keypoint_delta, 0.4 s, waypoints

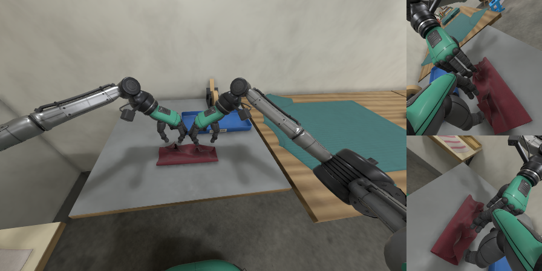R 15 369 357, 0 100 -3, -99 -1 -13, 44, tips 15 17 124, 24 76 125, 6 76 125, -10 40 66, -21 39 59. L -105 372 365, 1 100 -3, -99 0 -12, 34, tips 15 -23 125, 24 -71 126, 7 -71 125, -10 -40 66, -22 -39 60. Base. Camera 431, 2 69 72, 100 -3 0

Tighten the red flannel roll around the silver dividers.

R508508476494501505503500506t500500500i500500500m500499500r500500500l500500500 L506507488496500504505500505t500500500i500500500m500500500r500500500l500501500 B500500500
